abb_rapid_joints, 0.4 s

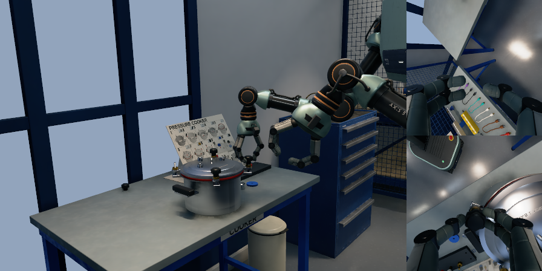R joints 28 -7 77 -6 -104 -29, 560 -190 191, 1 0 -100, 86 50 0, 27, tips 0 -22 145, 12 22 146, -12 23 147. L joints -12 28 141 19 -90 22, 437 282 319, 58 0 -81, -81 0 -58, 25, tips 0 22 130, 12 -20 131, -12 -20 130. Torso joints 943. Base. Camera 438 1131 556, 21 -96 -20, -98 -21 -4
T_ROB_R: MoveAbsJ [27.6,-6.6,77.0,-6.2,-104.3,-28.7], vmax, fine, tool0;
T_ROB_R: g_MoveTo 27.2;
T_ROB_R: Set_thumb [0.0,-22.3,145.4];
T_ROB_R: Set_index [11.5,21.6,146.3];
T_ROB_R: Set_middle [-11.5,22.5,146.6];
T_ROB_L: MoveAbsJ [-11.8,28.2,141.2,18.8,-90.1,21.5], vmax, fine, tool0;
T_ROB_L: g_MoveTo 24.8;
T_ROB_L: Set_thumb [0.0,21.7,129.9];
T_ROB_L: Set_index [11.5,-20.4,130.5];
T_ROB_L: Set_middle [-11.5,-20.0,130.1];
Set_torso [943.4];
Set_base [0.0,0.0,0.0];

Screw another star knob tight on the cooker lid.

T_ROB_R: MoveAbsJ [28.1,-6.8,76.3,-6.6,-104.5,25.2], vmax, fine, tool0;
T_ROB_R: g_MoveTo 12.4;
T_ROB_R: Set_thumb [0.0,-12.4,142.3];
T_ROB_R: Set_index [11.5,15.6,144.6];
T_ROB_R: Set_middle [-11.5,15.7,144.7];
T_ROB_L: MoveAbsJ [-11.8,28.3,141.2,18.8,-90.1,21.6], vmax, fine, tool0;
T_ROB_L: Set_thumb [0.0,22.4,129.9];
T_ROB_L: Set_index [11.5,-20.5,130.4];
T_ROB_L: Set_middle [-11.5,-20.1,130.0];
Set_base [0.1,0.1,0.0];
